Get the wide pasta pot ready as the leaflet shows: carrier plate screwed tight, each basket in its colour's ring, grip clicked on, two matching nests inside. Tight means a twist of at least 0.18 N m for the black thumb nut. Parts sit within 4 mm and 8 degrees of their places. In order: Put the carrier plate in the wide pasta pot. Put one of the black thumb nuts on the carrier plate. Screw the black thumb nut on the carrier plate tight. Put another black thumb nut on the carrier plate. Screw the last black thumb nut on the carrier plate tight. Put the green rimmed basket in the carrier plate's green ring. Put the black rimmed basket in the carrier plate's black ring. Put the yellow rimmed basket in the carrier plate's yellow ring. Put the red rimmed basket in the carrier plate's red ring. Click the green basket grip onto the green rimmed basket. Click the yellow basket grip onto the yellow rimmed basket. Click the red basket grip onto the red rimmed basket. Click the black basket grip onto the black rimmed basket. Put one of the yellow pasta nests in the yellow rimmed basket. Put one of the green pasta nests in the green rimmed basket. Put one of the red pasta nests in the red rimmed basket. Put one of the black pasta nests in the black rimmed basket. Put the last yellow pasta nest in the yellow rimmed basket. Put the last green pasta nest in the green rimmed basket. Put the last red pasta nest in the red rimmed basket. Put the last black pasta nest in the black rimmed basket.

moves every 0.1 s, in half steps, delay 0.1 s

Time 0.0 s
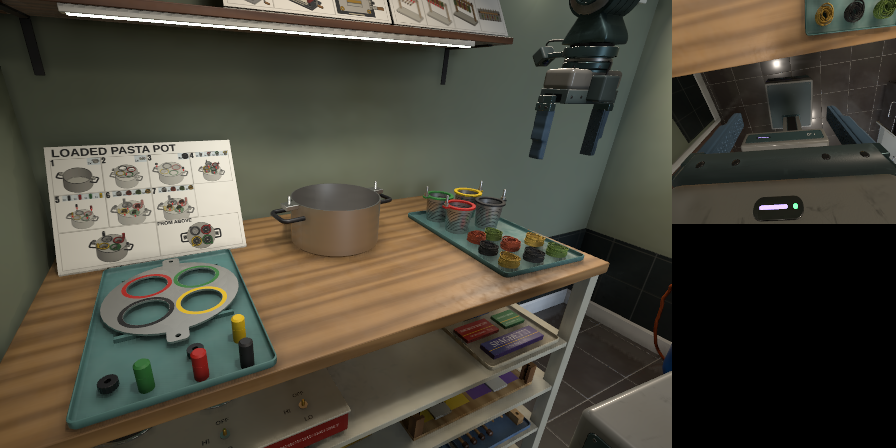C521 R596528397500600500593500536110e633449319

hold
R500494500
R500480500e500482500
R500466500e500464500
R500458500e500454500
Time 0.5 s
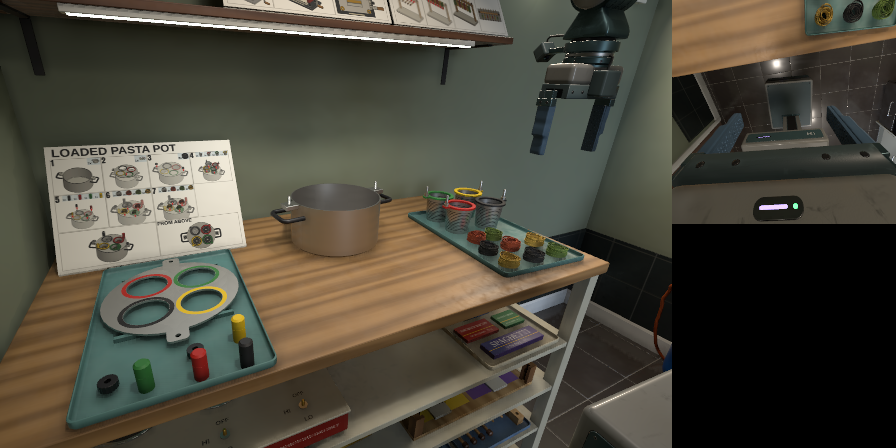C521 R596524397500600500593500536110e633445319

R500466500e499460503
R500480500e500476500
hold
hold
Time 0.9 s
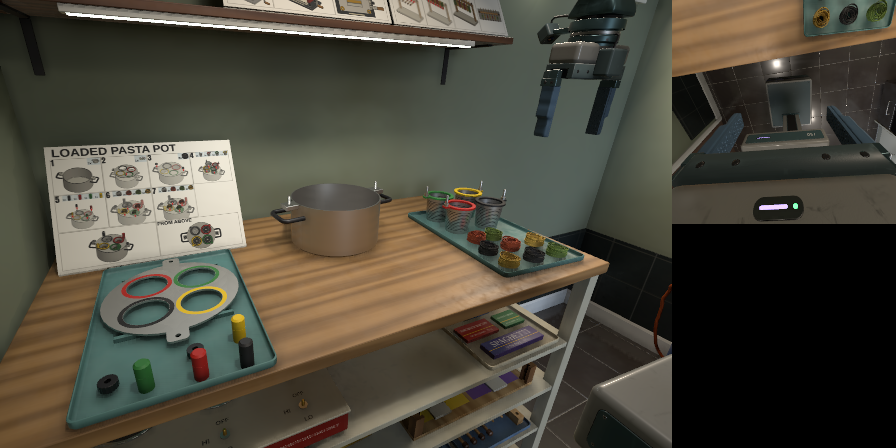C521 R596519397500600500593500536110e633440319

hold
hold
hold
B494500507
B480500522
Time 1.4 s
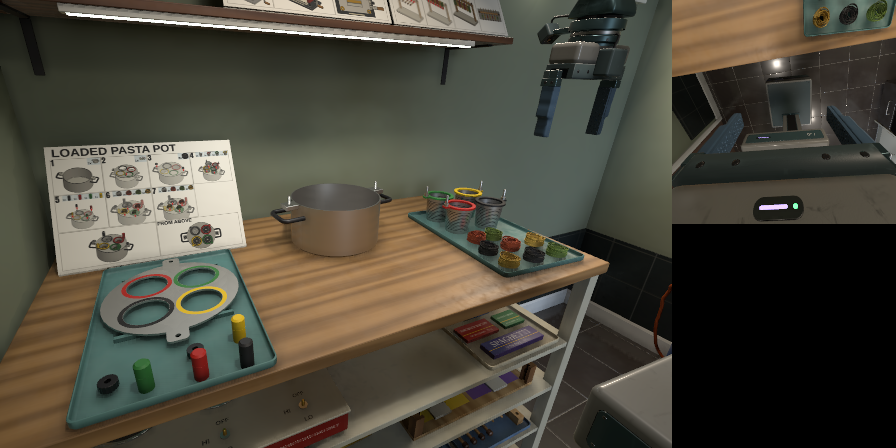C521 R596519396500600500593500536110e633440318

B464499541
B453498556
B449497561
R500500500 B453497554
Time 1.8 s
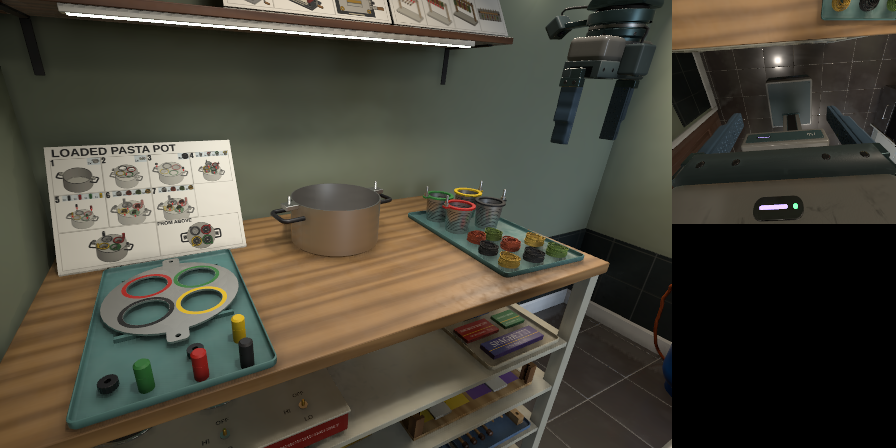C521 R591519373500600500587500549110e639440302

B465498539
B483499518
R497502508 B503500510
B522500520
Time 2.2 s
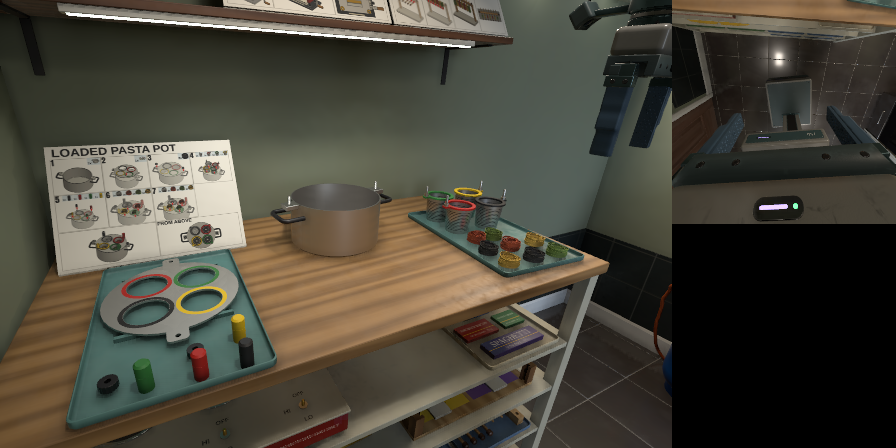C521 R589519360500600501583500556110e642440293

B539501542
B550502559
B554503565
B550503559
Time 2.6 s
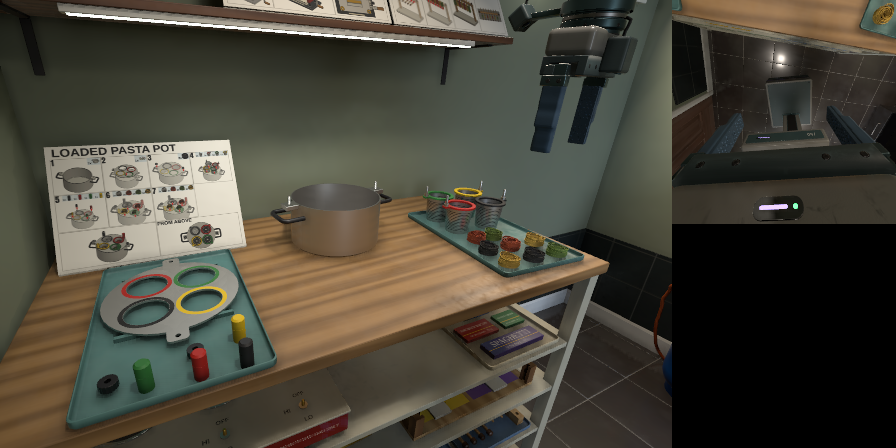C521 R567519366500600500574500567110e629440307

R501500497 B539502546
B522501526
R505498497 B511500504
B513500483
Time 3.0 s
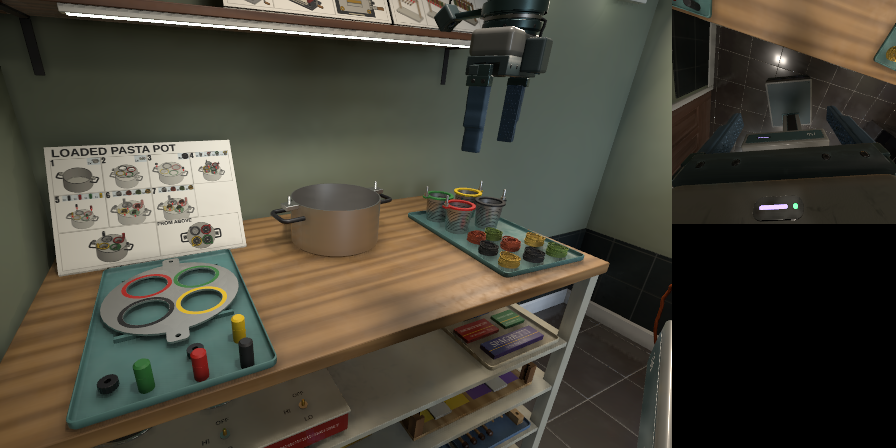C521 R552519367500600500568500573110e620440314

B527499464
R495504509 B542498449
B554497438
B560497433
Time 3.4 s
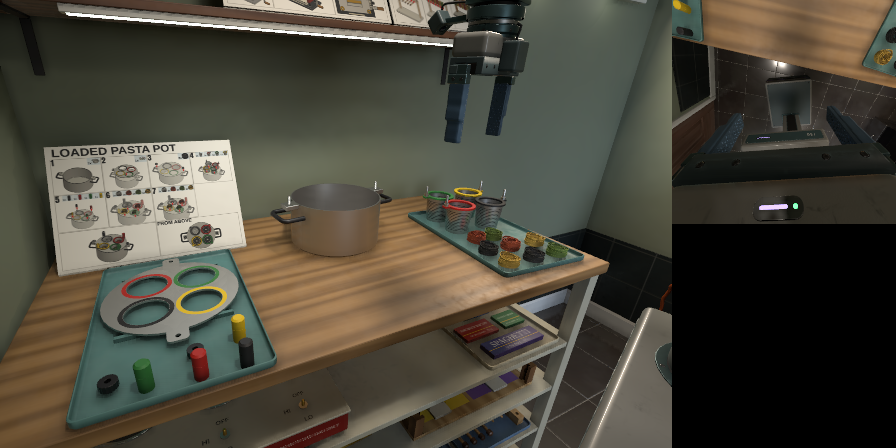C521 R551519388500600500577500564110e611440326

B562497432
B559497434
B552497441
R504498498 B541498453
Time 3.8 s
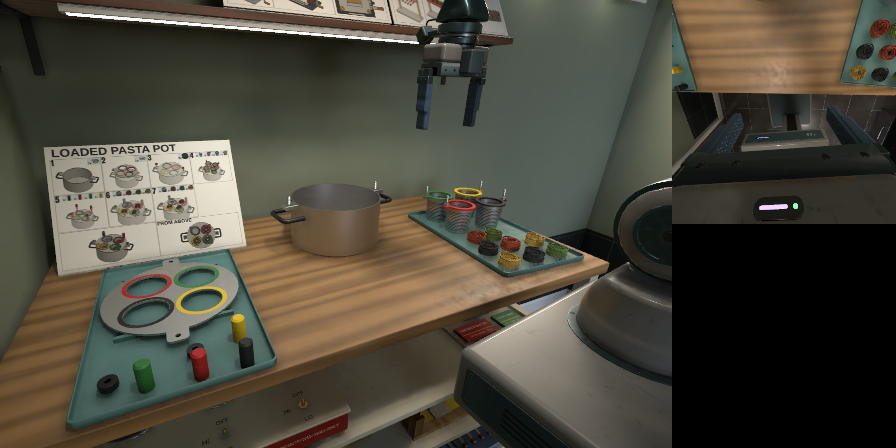C521 R552519420500600500588500548110e599440348

B527499471
R502498495 B512500489
R499498494
hold
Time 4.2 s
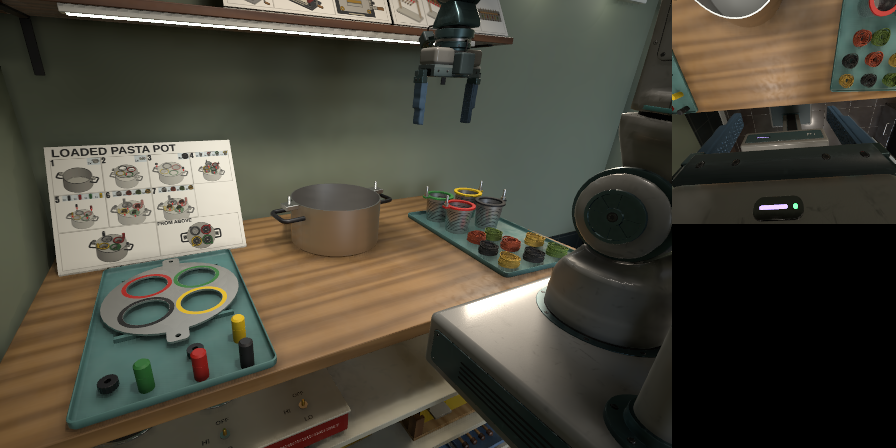C521 R554519429500600500590500543110e597440355

hold
hold
hold
hold
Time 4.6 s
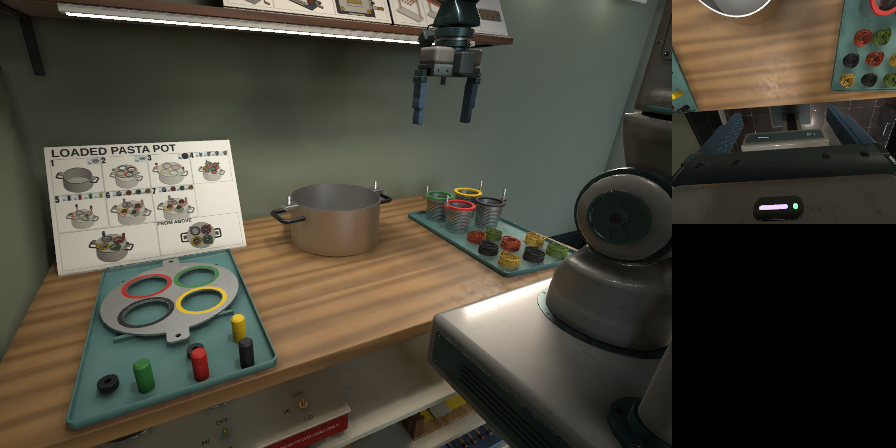C521 R553519429500600500590500544110e597440355

hold
hold
R490504512
R476510527
R456518550503496501500
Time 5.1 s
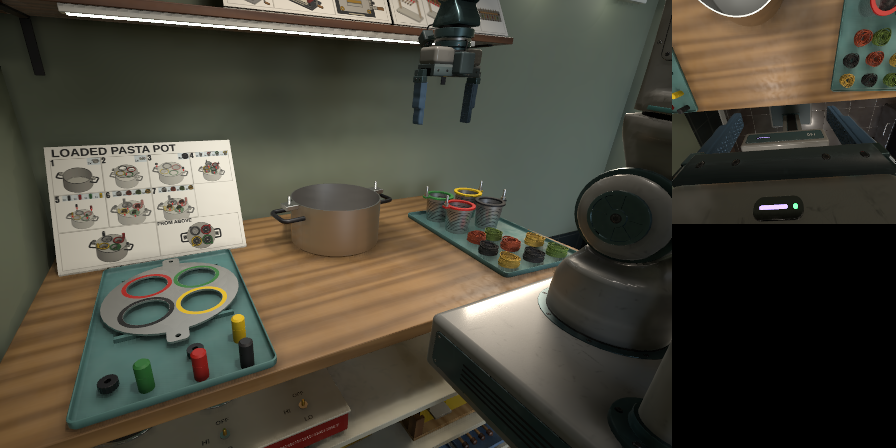C521 R552520430500600500590500544110e595440358

R441524566506494504500
R433530573509492505500
R431532573509492505500
R429534574509490505500
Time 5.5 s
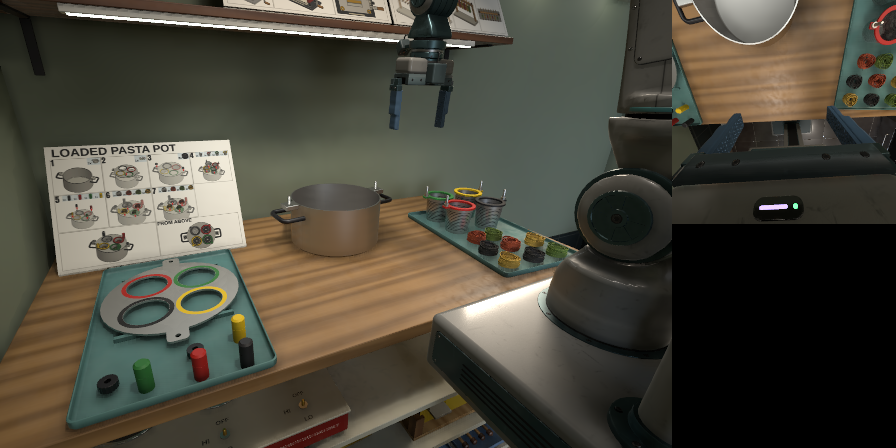C521 R540525444498600504588500547110e587443372

R432536575510490506500
R431538573510490506500
R430538572510490506500
R433540568509490505500
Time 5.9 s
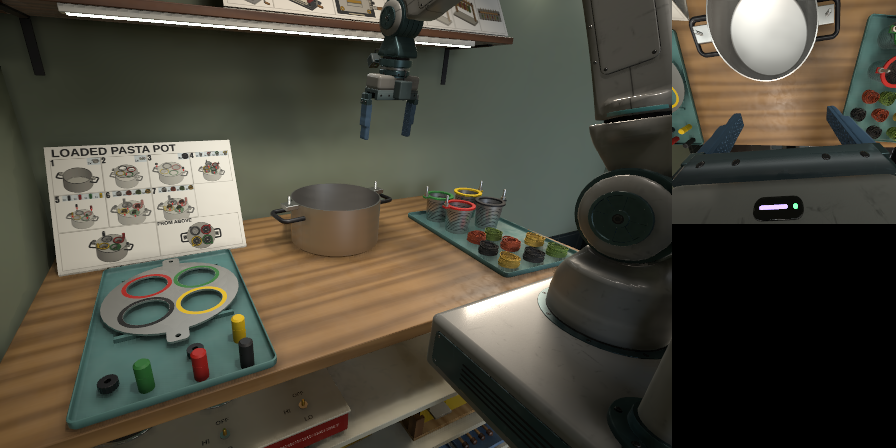C521 R526532459494599510585500553110e578449387

R439544563507492505500
R452544552507494505500
R463540538
R479532521
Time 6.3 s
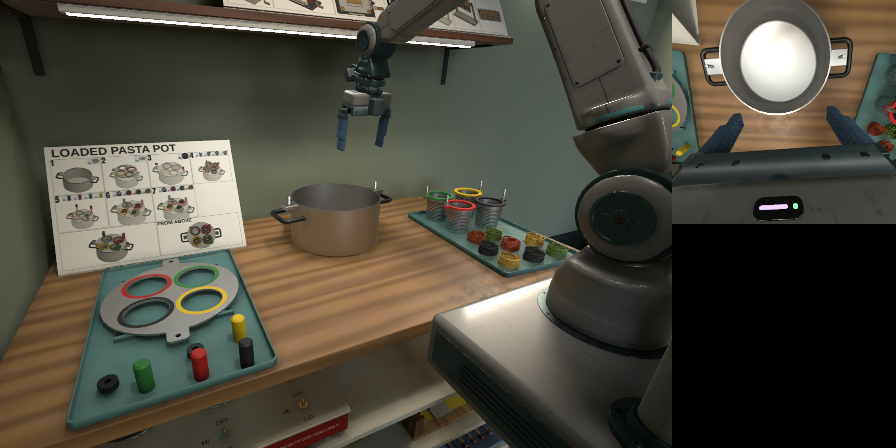C521 R514541471490599514582500558110e570456397

R489522510
R497512504
hold
hold
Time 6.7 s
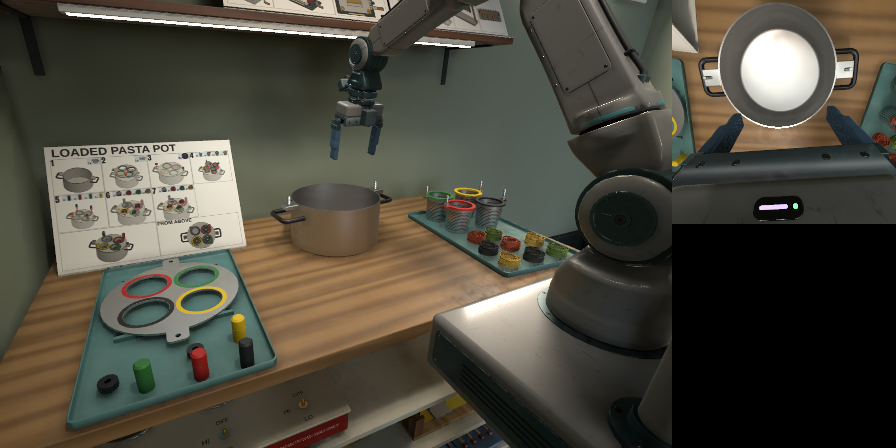C521 R512545473490598514582500558110e569457399

hold
R490488489
R473478476500498500495
R446482453500494500500
R425496436500490500495
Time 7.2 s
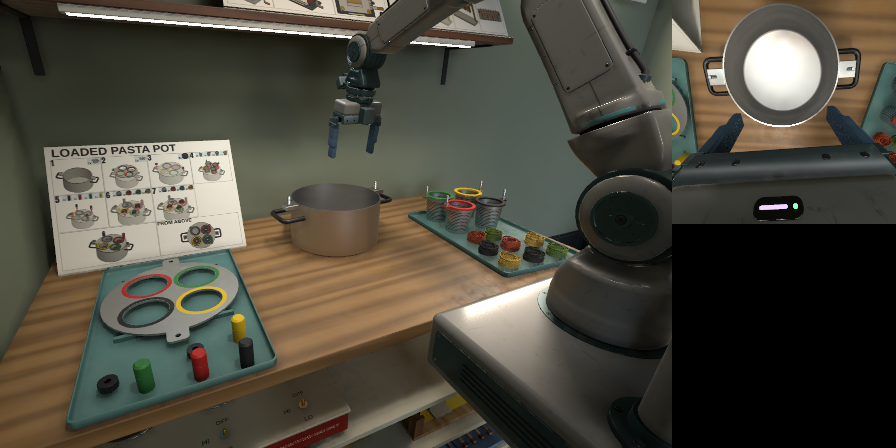C521 R508543470489598514581500558105e567456397

R413512426500486500500
R410520424500484500500
R412526425501482502500
R413530426501480502500
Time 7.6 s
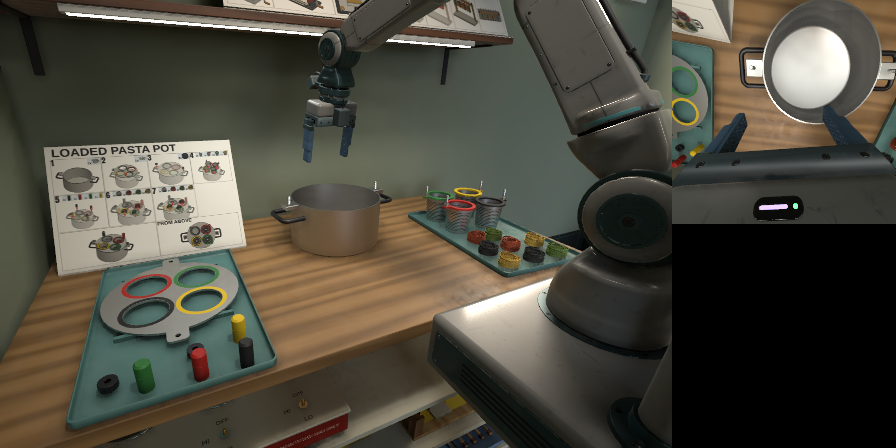C521 R490545454488598513575500566100e560458393

R414534428500480500500
R411536427500480500503
R413538426501480502500
R415540426501480502495
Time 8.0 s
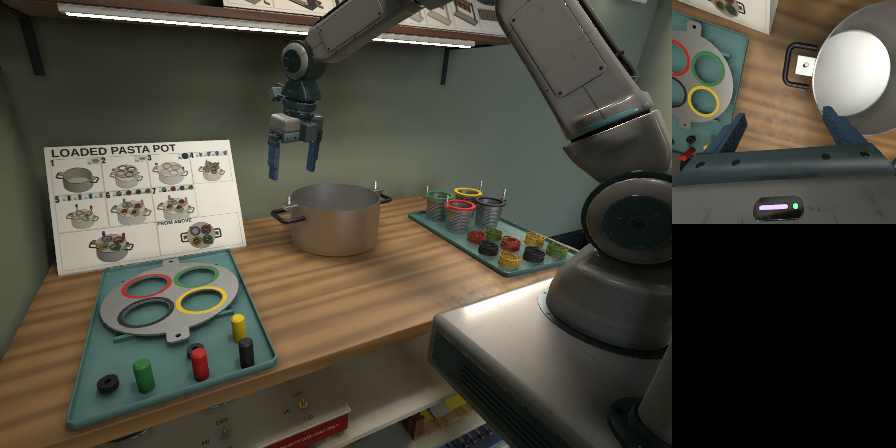C521 R472553439486598512564500577103e550462391

R417540429500480500500
R415542430500480500500
R416546432501480502500
R417548429499480503500
